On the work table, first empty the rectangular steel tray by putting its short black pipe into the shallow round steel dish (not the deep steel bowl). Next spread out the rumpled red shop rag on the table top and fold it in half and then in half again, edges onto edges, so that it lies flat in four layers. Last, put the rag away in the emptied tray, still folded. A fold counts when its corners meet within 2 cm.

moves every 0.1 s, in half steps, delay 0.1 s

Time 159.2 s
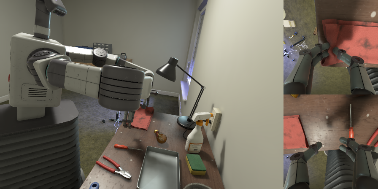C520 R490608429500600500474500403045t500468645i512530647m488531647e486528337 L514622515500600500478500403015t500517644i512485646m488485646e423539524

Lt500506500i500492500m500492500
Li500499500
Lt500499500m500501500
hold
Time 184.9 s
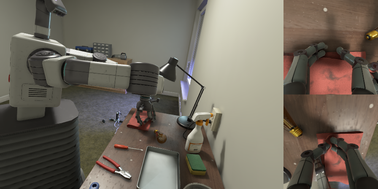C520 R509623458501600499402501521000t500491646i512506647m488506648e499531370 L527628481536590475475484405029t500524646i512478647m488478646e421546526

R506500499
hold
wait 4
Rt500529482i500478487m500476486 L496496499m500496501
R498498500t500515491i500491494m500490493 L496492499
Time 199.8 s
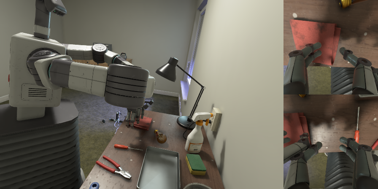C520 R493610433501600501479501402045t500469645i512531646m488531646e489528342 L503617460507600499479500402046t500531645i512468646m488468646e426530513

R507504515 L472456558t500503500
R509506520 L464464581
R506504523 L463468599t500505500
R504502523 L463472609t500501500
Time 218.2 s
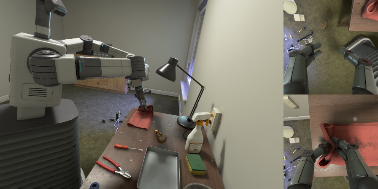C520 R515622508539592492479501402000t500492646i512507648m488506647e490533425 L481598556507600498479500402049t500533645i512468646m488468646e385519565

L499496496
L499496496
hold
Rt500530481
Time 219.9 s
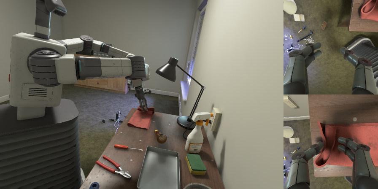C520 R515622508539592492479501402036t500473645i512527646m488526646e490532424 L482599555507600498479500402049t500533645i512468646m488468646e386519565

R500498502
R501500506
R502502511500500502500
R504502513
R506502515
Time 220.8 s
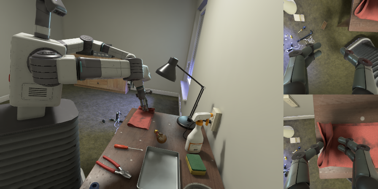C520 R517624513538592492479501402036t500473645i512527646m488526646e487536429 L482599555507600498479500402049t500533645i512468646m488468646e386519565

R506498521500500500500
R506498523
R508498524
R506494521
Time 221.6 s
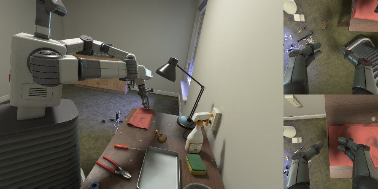C520 R518621522538592492479500402036t500473645i512526646m488526646e482537437 L482598555507600498479500402049t500533645i512468646m488468646e386519565

R487466483499500496500
R492476488
R493486495
hold
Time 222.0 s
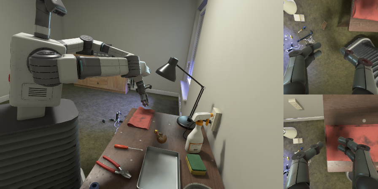C520 R516616519540591492479501402036t500473645i512526646m488526646e484533434 L482598555507600498479500402049t500533645i512468646m488468646e386519565

hold
hold
R493498481 Lt500497500i500503500m500502500
R486498463 Lt500495500i500505500m500505500
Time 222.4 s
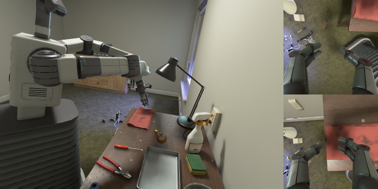C520 R515616518540591492479500402036t500473645i512526646m488526646e485532433 L482599555507600498479500402048t500533645i512468646m488468646e386519565

R479498435500500498500
R470500416 L501496496t500495500i500505500m500505500
R469500399 L506500487t500495500i500505500m500505500
R470502391500500502500e534474419 L516506476i500505500m500505500
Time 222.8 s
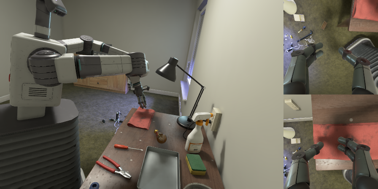C520 R511616505541591492479501402036t500473645i512526646m488526646e490528424 L482598555507600498479500402037t500528645i512473646m488473646e386519565

R476504390501500508500 L534518457t500493498i500505499m500505499
R483506387502500513500 L549526441t500499500i500501500m500501500
R492506395501502516500 L557530429t500495499i500504499m500504499
R499508400503502519500 L560532423t500502501i500499501m500500501e573526444
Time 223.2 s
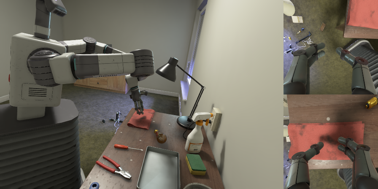C520 R506617481535594494479501402036t500473645i512526646m488526646e499524399 L492604544507600498479500402028t500523645i512478646m488478646e396523558

R505508414504500523500 L560534421e574528436
R509508426504500525500 L558532423
R511508439503500527500 L553532426m500499500
R513510447505500527500 L550530432
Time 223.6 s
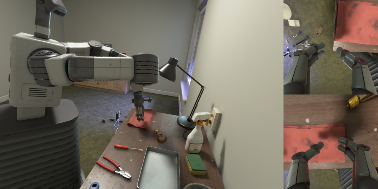C520 R508620466521598496479501402036t500473645i512526646m488526646e500525383 L503611530506600498479500402030t500524645i512477647m488477647e407527549

R518512456506500525500 L545526441
R516514468504500521500 L536520454
R511508482502500514500 L524512470
R506504491500500510500 L511506482
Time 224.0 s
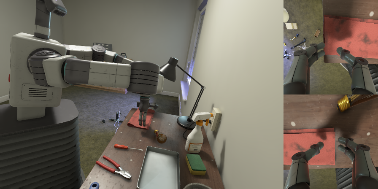C520 R511623457503600500479500402036t500473645i512526646m488526646e499531370 L513617518506600499479500402030t500524645i512477647m488477647e418535534

R503500496
L498498498
hold
L496498499
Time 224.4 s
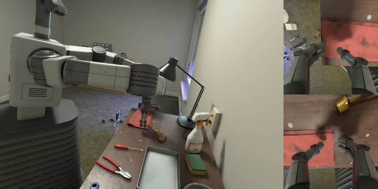C520 R512623457500600500479500402036t500473645i512526646m488526646e499531370 L514617517507600499479500402030t500524645i512477647m488477647e419535533

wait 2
R495496503 L495496503
L493496505
R495498503
hold
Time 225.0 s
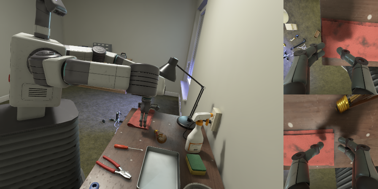C520 R511623457500600500479500402036t500473645i512526646m488526646e499531370 L513617517507600499479500402030t500524645i512477647m488477647e418535533

hold
hold
R500500502
R499506506
R499514508498500500500 L496498501
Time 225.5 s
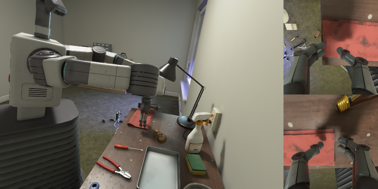C520 R511624457501600500479500402036t500473645i512526646m488526646e499531370 L513617517507600499479500402030t500524645i512477647m488477647e418535533

R499518506
R499514504498500500500
R498508502
R498502500
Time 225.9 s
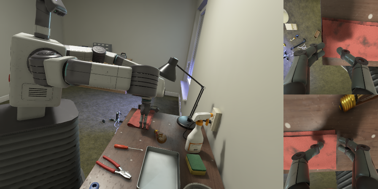C520 R512628459500600498479499402036t500473645i512526646m488526646e500533373 L513617518507600499479500402030t500524645i512477647m488477647e418535533

R496500499500500500500
R498498500
hold
R498496500
hold
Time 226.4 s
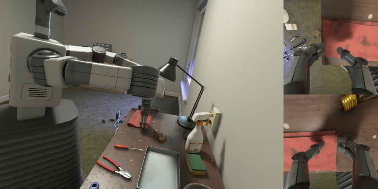C520 R512628459500600498479499402036t500473645i512526646m488526646e500534373 L513617518507600499479500402030t500524645i512477647m488477647e418535533

Rt500504500i500496500m500495500
R499498504
R501498506t500504500i500496500
R499498506t500504500i500496500m500495500
R499496506498500500500t500504500i500496500e503496519
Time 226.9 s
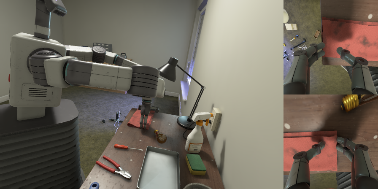C520 R512629459500600498479498402027t500477645i512522646m488521646e500534374 L513617517507600499479500402030t500524645i512477647m488477647e418535533

R499496506t500504500i500496500m500496500
R499496508t500504500i500496500m500495500
R499496506t500504500i500496500
R499496506498500502500t500504500i500496500m500495500
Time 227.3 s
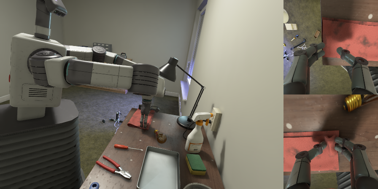C520 R512628461500600498479498402017t500482645i512517646m488516646e500533376 L513617518507600499479500402030t500524645i512477647m488477647e418535533

R499496506t500504500i500496500m500495500
R499496506t500504500i500496500m500495500
R499496506t500504500i500496500m500495500
R497494506498500500500t500504500i500496500m500495500
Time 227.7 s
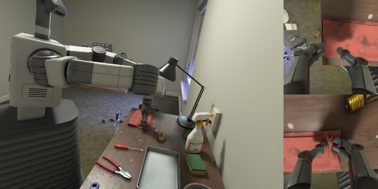C520 R513628462499600497479496402008t500487645i512513646m488511647e500533378 L513617518507600499479500402030t500524645i512477647m488477647e418535533

R497494506t500504500i500496500m500495500
R499496506t500504500i500496500m500495500
R499498506t500505500i500495500m500494499
R499496504498500500500t500505500i500495500m500493499
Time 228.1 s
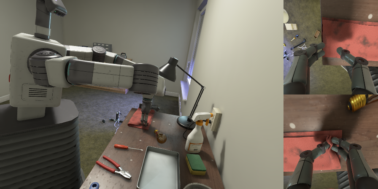C520 R513628463499600496479496402003t500489646i512510647m488508648e500533379 L513617517507600499479500402030t500524645i512477647m488477647e418535533

R498496502i500495500m500492499
Rt500501499i500494500m500497499
Ri500493499m500497498
Rt500505498i500496498m500494497
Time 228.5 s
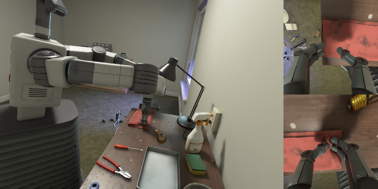C520 R513628463499600495479495402002t500488647i512507648m488507649e500533380 L513617517507600499479500402030t500524645i512477647m488477647e418535533

Rt500517493i500489494m500485494
R498494500t500527486i500482490m500478489
R498490498504500499500t500532480i500476486m500473485
R499484496506500499500
R499480492507500497500
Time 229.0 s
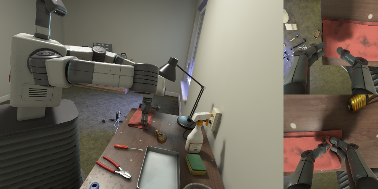C520 R513627463500600496479496402000t500490646i512505647m488506648e500533379 L513617518507600499479500402030t500524645i512477647m488477647e418535533

R500480490507500497500
R498484486
R499490484
R500494486
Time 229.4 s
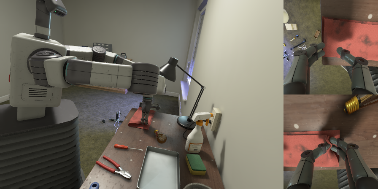C520 R513624461501600500479500402000t500491646i512505647m488506648e500531374 L513617517507600499479500402030t500524645i512477647m488477647e418535533

R500496490
hold
hold
hold
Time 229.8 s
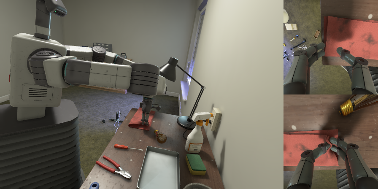C520 R514624459501600500479500402000t500491646i512505647m488506648e499531372 L513617517507600499479500402030t500524645i512477647m488477647e418535533

R498496498t500528483i500480489m500476487
R497496495t500514491i500493494m500491493
R497496493t500492498i500513499m500512498
R495496493t500481500i500522500m500521499
R495496493t500478501i500523501m500523500
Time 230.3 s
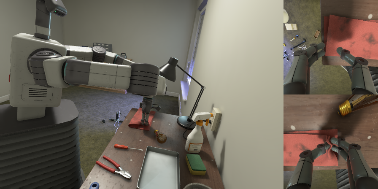C520 R514624458501600500479500402005t500488644i512510645m488510646e499531371 L513617517507600499479500402030t500524645i512477647m488477647e418535533

R495496493t500485501i500515501m500516501
R497494493t500495500i500506500m500506500
R497494493i500501500
R497496493i500499500m500499500
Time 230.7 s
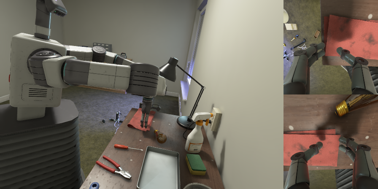C520 R513623456501600500479500402041t500470645i512529647m488529646e499531369 L513617517507600499479500402030t500524645i512477647m488477647e418535533

R495496493
R495496493
R495496493
R497496495
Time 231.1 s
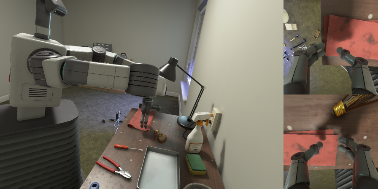C520 R513623455501600500479500402040t500470645i512528647m488528646e499531367 L513617517507600499479500402030t500524645i512477647m488477647e418535534

R497496495
hold
hold
hold
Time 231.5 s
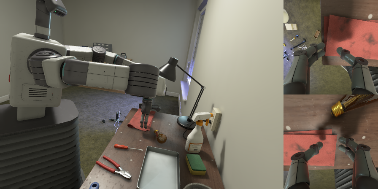C520 R513623454501600500479500402040t500470645i512528647m488528646e499531367 L513617517507600499479500402030t500524645i512477647m488477647e418535534

R494502501
R490508500
R488516500
R488520500
R490518500
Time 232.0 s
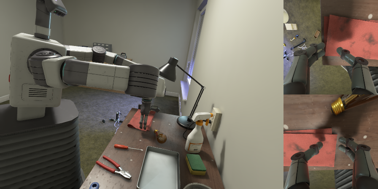C520 R511626454501600500479500402040t500470645i512528647m488528646e499532368 L513617517507600499479500402030t500524645i512477647m488477647e418535533

R494512499
R498504500
hold
hold
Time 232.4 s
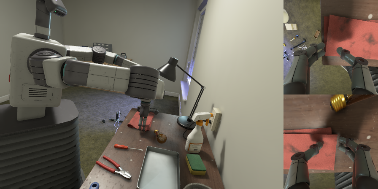C520 R511629454501600500479500402040t500471645i512528647m488528646e499533368 L513617517507600499479500402030t500524645i512477647m488477647e418535533

R498496502t500503500i500497500m500498500
Rt500505500i500495500m500495500
R499496504498500502500i500495500
R499496506t500505500i500495500m500496500
R499496506t500505500i500495500m500496500
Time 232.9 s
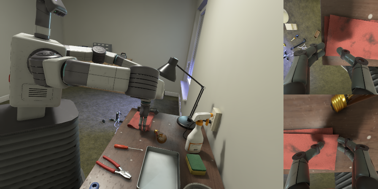C520 R511629454500600500479500402033t500474645i512524647m488524646e499533368 L513617517507600499479500402030t500524645i512477647m488477647e418535533

R499496506498500500500t500505500i500495500m500496500
R499496506t500505500i500495500m500496500
R499496506498500500500t500505500i500495500m500496500
R499496506t500505500i500495500m500496500
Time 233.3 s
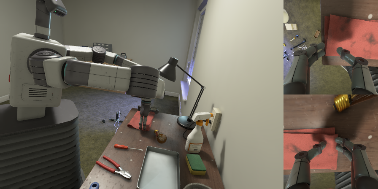C520 R511628456500600498479499402023t500480645i512519647m488520646e499533370 L513617517507600499479500402030t500524645i512477647m488477647e418535533

R497496506498500500500t500505500i500495500m500496500
R497496506t500505500i500495500m500496500
R499496506498500500500t500505500i500495500m500496500
R499496506t500505500i500495500m500496500
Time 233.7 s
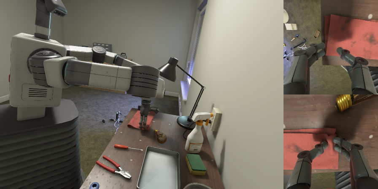C520 R511628457500600497479497402012t500485646i512513647m488516646e500533372 L513617517507600499479500402030t500524645i512477647m488477647e418535533

R499496506498500500500t500506500i500494500m500495500
R499496506t500506499i500494499m500495500
R499496506498500500500t500507499i500493499m500495500
R499498506t500507499i500493499m500495500
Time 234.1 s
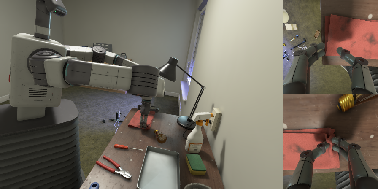C520 R512628458500600496479496402004t500489646i512509648m488511647e500533374 L513617517507600499479500402030t500524645i512477647m488477647e418535533

R499498506498500500500t500502499i500492499m500494500
Ri500497498m500493499
Rm500492499
Rm500492499
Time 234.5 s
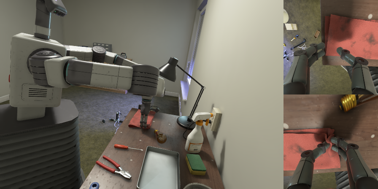C520 R512628459500600495479495402003t500488647i512508648m488508648e500533376 L513617518507600499479500402030t500524645i512477647m488477647e418535533

Rt500508497i500493498m500494498
Rt500519491i500485494m500487493
Rt500529484i500477489m500479488
Rt500532480i500475486m500477486
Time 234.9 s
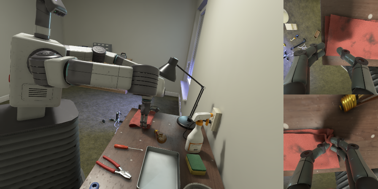C520 R512628459500600495479495402000t500490646i512506647m488505647e500533375 L513617517507600499479500402030t500524645i512477647m488477647e418535533

hold
R496496501t500530481
hold
R498492502502500500500
R500488500
R500482498504500499500
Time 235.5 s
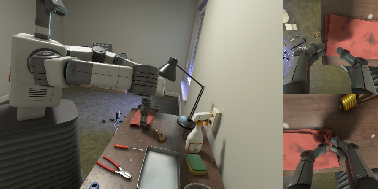C520 R512628459500600496479496402000t500490646i512506647m488505647e500533375 L513617517507600499479500402030t500524645i512477647m488477647e418535533

R500480500507500497500
R500480500506500499500e498490489
R500486500504500499500
R498492500
